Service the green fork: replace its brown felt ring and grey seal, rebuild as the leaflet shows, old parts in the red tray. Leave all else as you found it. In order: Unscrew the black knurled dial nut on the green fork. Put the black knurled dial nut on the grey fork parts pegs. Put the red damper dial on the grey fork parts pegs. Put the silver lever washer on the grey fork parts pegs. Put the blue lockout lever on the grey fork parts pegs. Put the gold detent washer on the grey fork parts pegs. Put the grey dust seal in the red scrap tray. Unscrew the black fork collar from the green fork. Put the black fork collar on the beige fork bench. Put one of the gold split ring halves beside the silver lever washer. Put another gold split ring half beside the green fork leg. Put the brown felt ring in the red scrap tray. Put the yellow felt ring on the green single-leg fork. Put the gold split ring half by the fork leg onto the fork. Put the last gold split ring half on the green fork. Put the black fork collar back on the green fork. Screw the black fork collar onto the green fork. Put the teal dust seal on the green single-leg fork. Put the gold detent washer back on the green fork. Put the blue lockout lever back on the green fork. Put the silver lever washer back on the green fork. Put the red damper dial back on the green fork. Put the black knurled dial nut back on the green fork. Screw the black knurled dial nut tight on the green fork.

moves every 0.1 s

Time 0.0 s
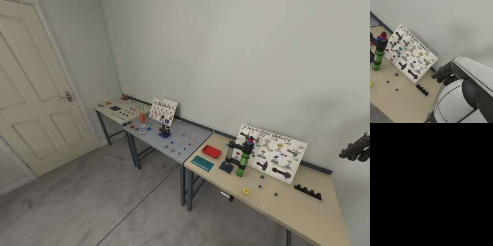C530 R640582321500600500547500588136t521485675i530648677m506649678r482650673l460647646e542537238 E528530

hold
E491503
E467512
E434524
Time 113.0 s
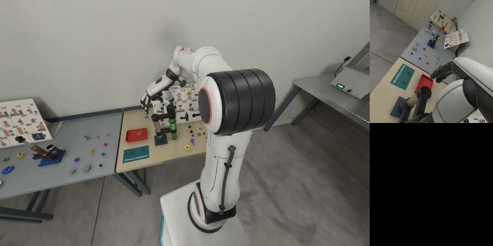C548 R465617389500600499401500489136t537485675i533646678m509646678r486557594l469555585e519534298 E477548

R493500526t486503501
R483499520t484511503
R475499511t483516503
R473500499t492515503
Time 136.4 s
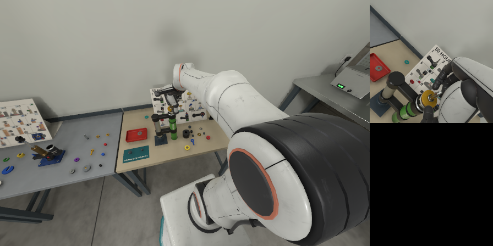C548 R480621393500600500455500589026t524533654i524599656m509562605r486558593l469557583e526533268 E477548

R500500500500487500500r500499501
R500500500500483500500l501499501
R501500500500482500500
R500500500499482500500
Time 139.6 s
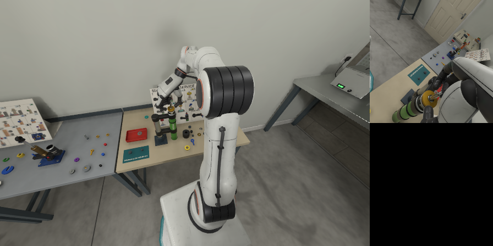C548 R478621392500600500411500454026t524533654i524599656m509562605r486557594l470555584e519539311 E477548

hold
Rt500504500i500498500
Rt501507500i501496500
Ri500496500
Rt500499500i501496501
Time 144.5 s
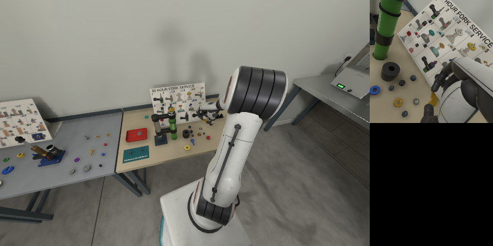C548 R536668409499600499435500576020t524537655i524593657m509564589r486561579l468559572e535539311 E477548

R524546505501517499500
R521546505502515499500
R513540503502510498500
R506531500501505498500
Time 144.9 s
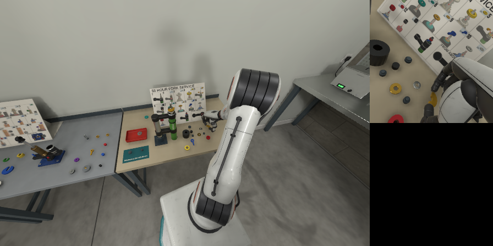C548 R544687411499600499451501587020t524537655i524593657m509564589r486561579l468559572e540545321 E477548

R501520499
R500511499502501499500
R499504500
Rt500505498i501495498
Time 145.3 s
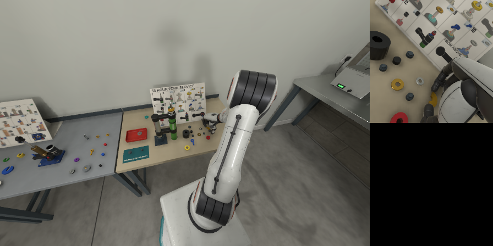C548 R544691411500600500452500588020t524537655i524593657m509564589r486561579l468559572e541547324 E477548

R500500499t500504499i501496499m500500501r500500501l501500501
Rm500500502r500500502l501499502
Rm500499503r500499502
Rl501499502
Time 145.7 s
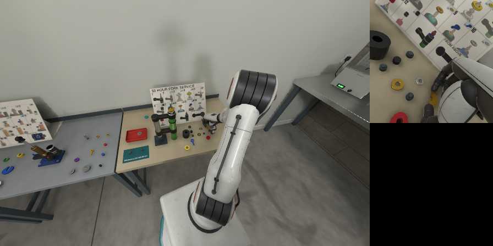C548 R544691411500600500452500588020t524537655i525593657m509563592r486560581l469558574e541547324 E477548

Rt500502499i500498499m500500501l501500500
Rt500501500i500499500m500501498r500501499l500501499
R500499499t500499500i500501500
Rt500498500i500502500
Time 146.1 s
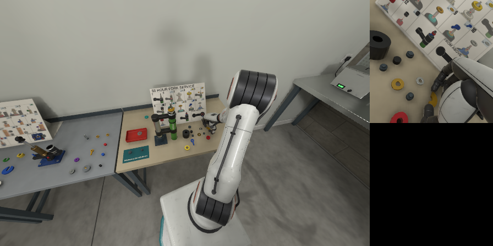C548 R544691411500600500452500588021t524537655i524594657m509564590r486561581l469559573e541547324 E477548

Rt500497500i500503500
Rt499495500i499506500m500499505r500499502l501498503
Rt500498500m500498509r499500505l501498505
Rm500498510r500498508l500499505
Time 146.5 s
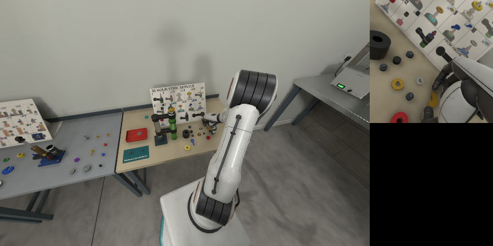C548 R544691411500600500452500588027t523533655i524600657m509562597r486560585l469557577e541547324 E477548

Ri500500499m500500508r500500505l500499504
Rm500500506r500500503
Rr500500503l501500502
Rl501500502
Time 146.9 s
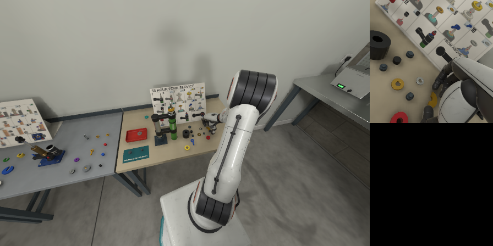C548 R544691411500600500452500588026t524533655i524599656m509562605r486559590l469556581e541547324 E477548

R499495499m500500501r500499502l501500502
R499487499r500499502l500500502
R497476499500503500500l500500502
R492462497500508500500r500499502
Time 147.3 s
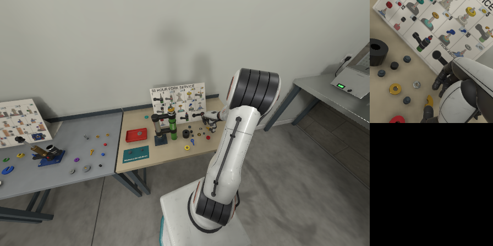C548 R543684411500600500455500589026t524533655i524599656m509562605r486558593l469556583e539544320 E477548

R486454495500512500500l501499501
R482454494500515500500l501499501
R481458493499515500500
R483466494499513500500
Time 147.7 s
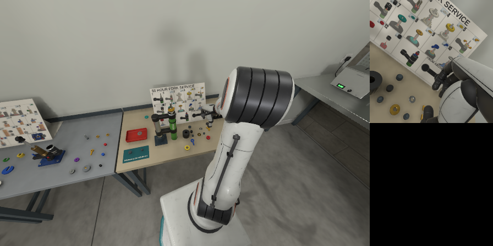C548 R536665409500600500475500597026t524533655i524599656m509562605r486557594l470555585e530536303 E477548

R486472496499512500500
R488475496499511500500
R488476496500510500500
R489478496500510500500
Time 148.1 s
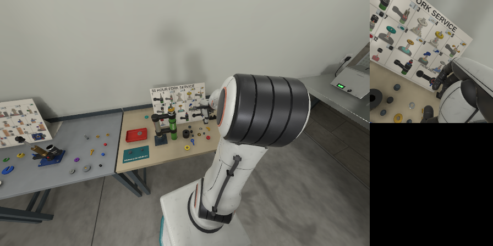C548 R531654407500600501492499600026t524533655i524599656m509562605r486557594l470555585e525533291 E477548

R489478496499510500500
R489478497499510500500
R489477497500510500500
R488476496500511500500
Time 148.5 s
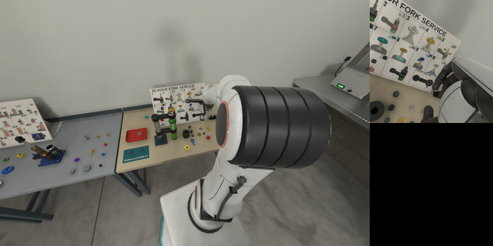C548 R526645406500600501508499600026t524533655i524599656m509562605r486557594l470555585e523532282 E477548

R488476495499512500500
R486472495499515500500
R484467495499517500500
R482462495499518500500
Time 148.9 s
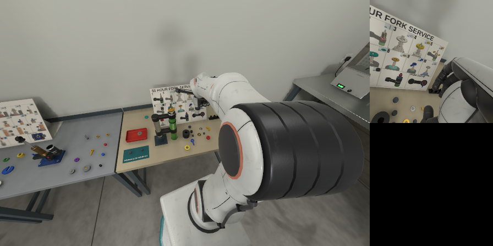C548 R520632404500600501531500595026t524533655i524599656m509562605r486557594l470555585e523532274 E477548

R482463495499518500500
R482463494499519500500
R481463493499519500500
R478463493498519500500
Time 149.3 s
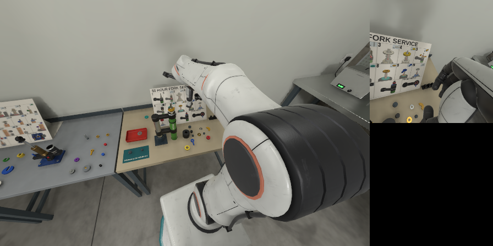C548 R512615401500600502557498582026t524533655i524599656m509562605r486557594l470555585e525532272 E477548

R474466492498518500500
R468471490498518500500
R462477488498518500500
R455487486497518501500
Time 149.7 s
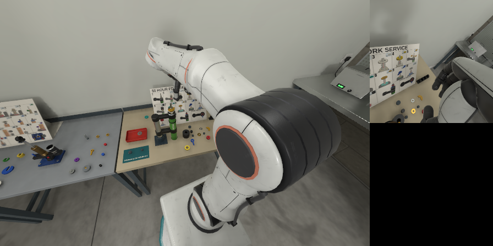C548 R497603397501600503578498563026t524533655i524599656m509562605r486557594l470555585e523532278 E477548

R450497484497517501500
R456509486497514501500
R465518489498511501500
R481524493498506501500
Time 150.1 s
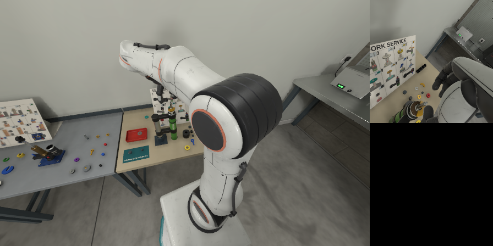C548 R481607392501600502589498546026t524533655i524599656m509562605r486557594l470555585e516533288 E477548

R493527496498502501500
R500519498
hold
hold
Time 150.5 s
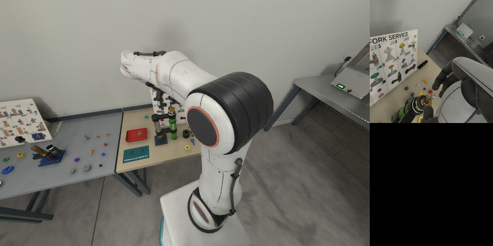C548 R480613391500600501589499546026t524533655i524599656m509562605r486557594l470555585e514533290 E477548

hold
R502503499499493500500
R503508500499487500500
R503512499500490500500
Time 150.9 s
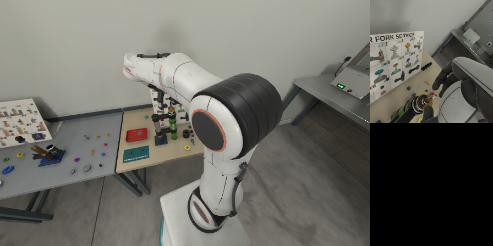C548 R480616391500600499583500556026t524533655i524599656m509562605r486557594l470555585e516533288 E477548

R501514499
R500513499
R500509500
R501504499
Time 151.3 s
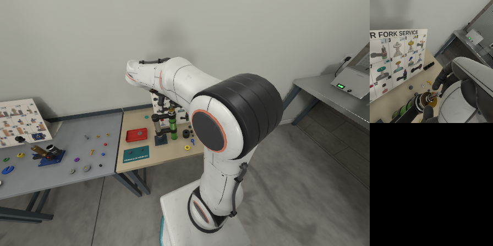C548 R480621391500600500582500557026t524533655i524599656m509562605r486557594l470555585e516533288 E477548

R501501499
R501499499500499501500
hold
R501499500500500500500
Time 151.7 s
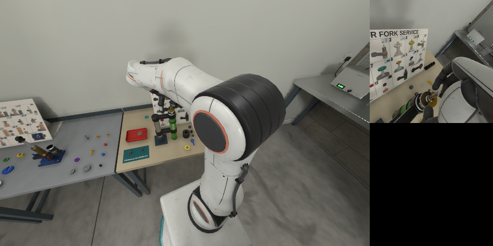C548 R480621391500600500582500557026t524533655i524599656m509562605r486557594l470555585e516533287 E477548

hold
hold
R501500499t500504500i500497500
Rt501507500i501495500
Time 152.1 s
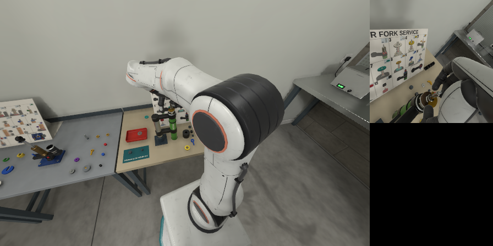C548 R480621391500600500582500557023t524536655i524597656m509562605r486557594l470555585e516533287 E477548

hold
Rt500499500i501495500
Ri500499500
Rt500501499i500498499m500500498r500500498l500500499
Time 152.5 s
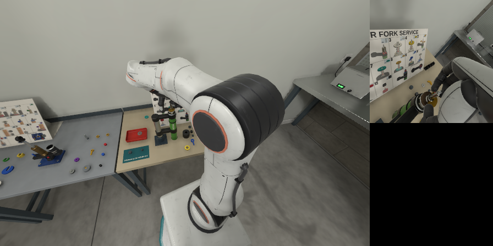C548 R480621391500600500582500557020t524536655i525594656m509562605r486557594l470555584e516533287 E477548

Rt500503499i500498499m500499495r500500496l501500496
Rt500503499r500500496
Rm500500495r500500496l501501496
Rm500500496r500500496l500501497
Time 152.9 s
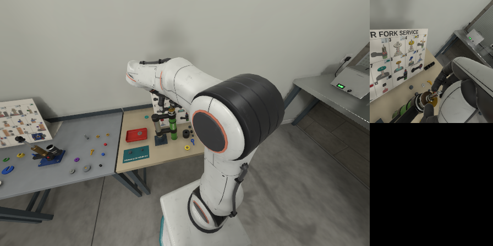C548 R480621391500600500582500557019t524537654i524593656m509561599r486557589l470556580e516533287 E477548

Rm500501496r500501496l500501497
Ri500497500m500501497l500501498
R501499499
R502499498r499501499
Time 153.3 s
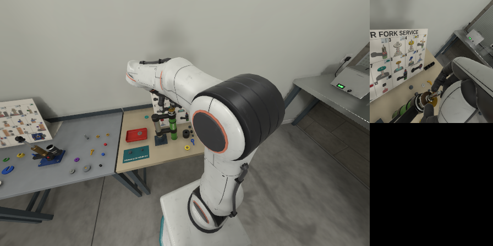C548 R480621391500600500582500557019t524537654i524593657m509562595r486558586l470557577e516533287 E477548

R503500497
R503499496m500500499r500501498l500500499
R503499496t500503499
R503499497t500504499i501496498m500501499l501501499
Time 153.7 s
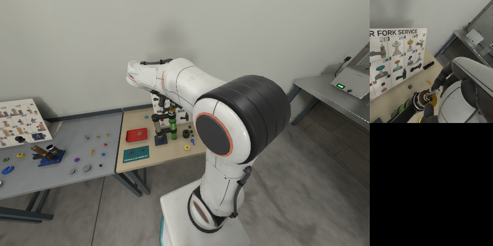C548 R481620390500600500582500557019t524537654i524593657m509562594r486559584l469557576e517533286 E477548

R502498498m500501499
R502496498m500500499r499501499l500501499
R501491499t500505499m500500498r499501498l500500499
R501485500
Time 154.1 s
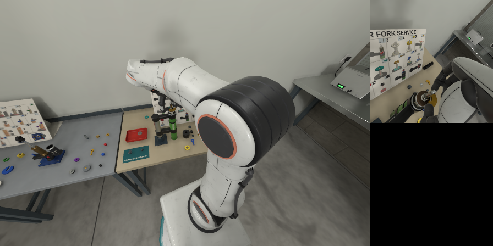C548 R482618389500600500582500557019t524537655i524593656m509563593r485560582l469558575e518532285 E477548

R501477500l501500499
R501471500i501495498m500500499r500501499
R501468499
R500469498t500506498m500501498r500501498l500501499
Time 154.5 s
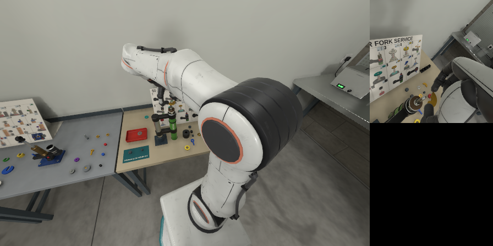C548 R482605389500600500582500557019t524538655i525593656m509563591r486560582l469559574e519532284 E477548

R499472490i501494498l500501498
R498479479t500507498i501493498r500501498
R497492470500499500500m500500499
R496507467i501493497
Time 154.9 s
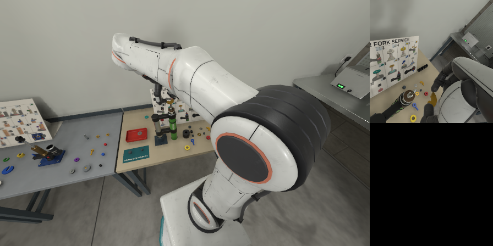C548 R480599379500600501582500558020t524538655i525593657m509564589r486561580l469559572e523532278 E477548

R497527472499499500500
R498542481499499500500
R499552489499498500500
R500552494
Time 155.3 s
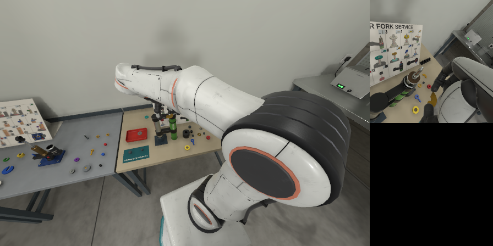C548 R479618372500600500580500560020t524538655i524593657m509564589r486561580l469559572e526532275 E477548

R500553496499499500500
R500555496500498501500
R500555496500498501500
R501553496
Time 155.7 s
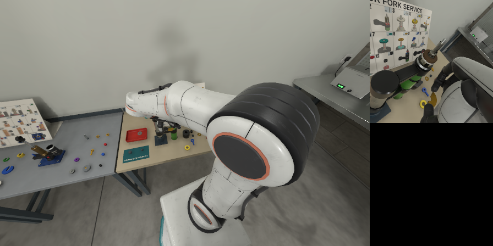C548 R479642370500600499579500561020t524538655i524593657m509564589r486561580l469559572e522532280 E477548

R500553497501498500500
R500554496
R500553496500499501500
R501554497500499501500
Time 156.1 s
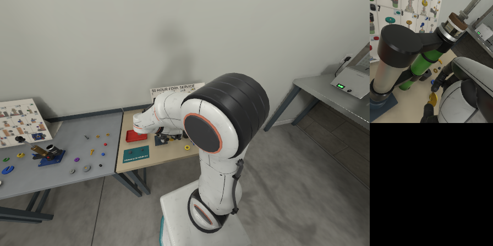C548 R479666369501600499578500563020t524538655i524593657m509564589r486561580l469559572e513533288 E477548

R501555497501498501500
R500552497
R500543498
R500533499
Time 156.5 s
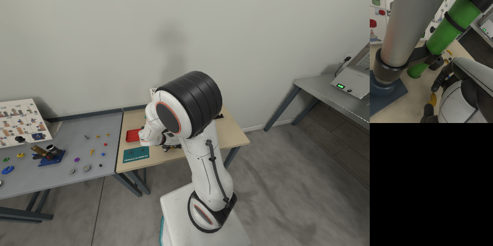C548 R479687368501600500577500564020t524538655i524593657m509564589r486561580l469559572e501538300 E477548

R500520500500499501500
R501510500
R501503500
hold
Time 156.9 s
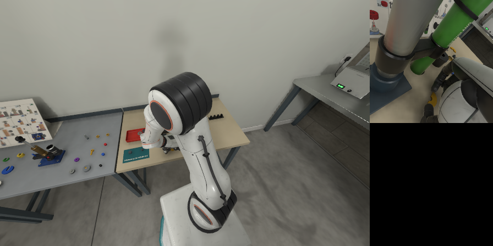C548 R479691368500600500576500565020t524538655i524593656m509564589r486561580l469559572e497540304 E477548

hold
R501500500
Rt500505498i501495498
Rt500502499i500498499
Rt500499500i500501500
Rt500499500i500502500
Rt500498500i500503500
Rt500497500i500503500
Rt499496500i499505500m500499504r500499502l500499502
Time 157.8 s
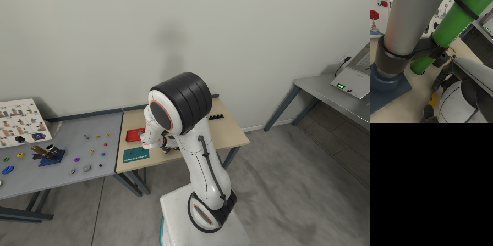C548 R479691368500600500576500565024t524535655i524596656m509564589r486561580l469559572e497540304 E477548

Rt499498500m500498509r500500505l501496504
Rm500498510r500498505l500499506
Rm500500509r500497509l501499504
Rm500500506l501499507
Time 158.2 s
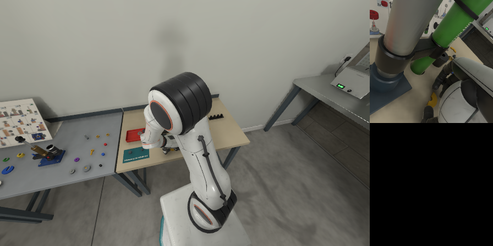C548 R479691368500600500576500565026t523533655i523600656m509562602r486558589l469557579e497540304 E477548

Rm500500504r500501505
R500497500r500500503l501499504
R500490499m500500502
R501481499r500499502
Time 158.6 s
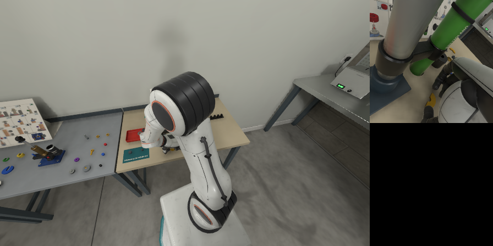C548 R479689368500600500576500565026t523533655i523600656m509562605r486557593l470555584e498539303 E477548

R501467500l500500501
R501455500
R501449500
R501447500
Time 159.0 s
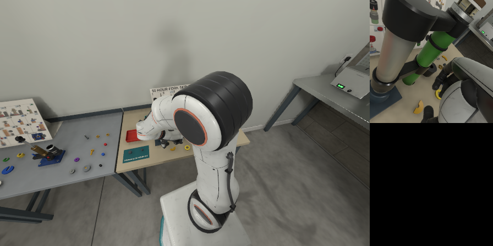C548 R479669368500600500576500565026t523533655i523600656m509562606r486557594l470555585e509534292 E477548

R501445500
R501446499
R501447499
R501448500
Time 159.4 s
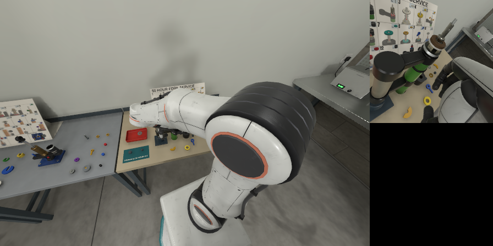C548 R479645368499600500576500565026t523533655i523600656m509562606r486557594l470555585e521532280 E477548

R500451500500494499500
R500458500500487499500
R501463500499483500500
R501467500499482500500
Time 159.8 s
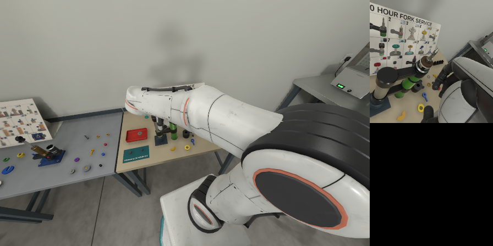C548 R479628368500600500562501578026t523533655i523600656m509562606r486557594l470555585e531533270 E477548

R501470500500482500500
R501471501501482500500
R501473502501482500500
R501474502500482500500
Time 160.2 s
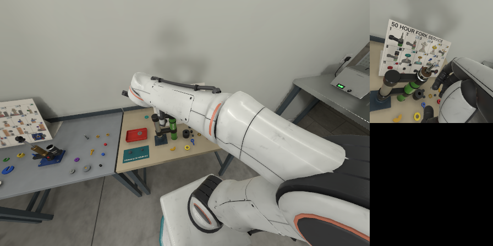C548 R479616368500600500538500593026t523533655i523600656m509562606r486557594l470555585e539535261 E477548

R501475505500483500500
R501476508500483500500
R501479513500482501500
R501482517500482501500
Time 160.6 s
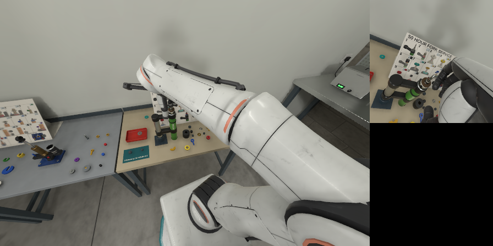C548 R479606373500600499511501599026t523533655i523600656m509562606r486557594l470555585e540537256 E477548

R502487522501483500500
R502493525501483500500
R502498528501483501500
R502502531501482501500
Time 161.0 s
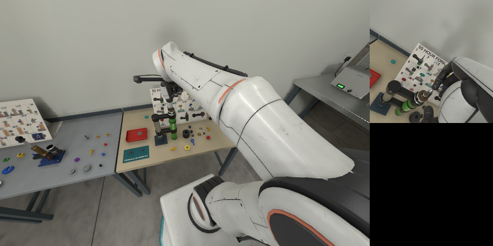C548 R479603384501600499484501599026t523533655i523600656m509562606r486557594l470555585e533535258 E477548

R502510529501484501500
R502518524501487501500
R502528514501493501500
R501536504501498501500
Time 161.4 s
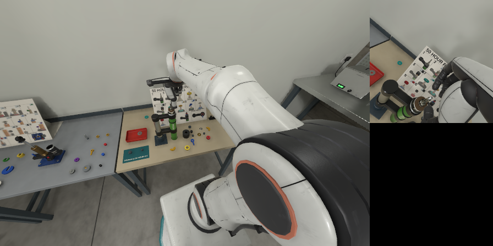C548 R480613392501600499467501595026t523533655i523600656m509562606r486557594l470555585e527533266 E477548

R500535499
R500529498
R500521499
R501513499
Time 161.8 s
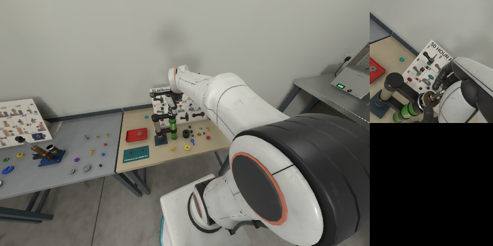C548 R479624392500600500468500595026t523533655i523600656m509562606r486557594l470555585e527533268 E477548

R501506499
hold
hold
Rt501504500i500497500
Rt501507500i500495500
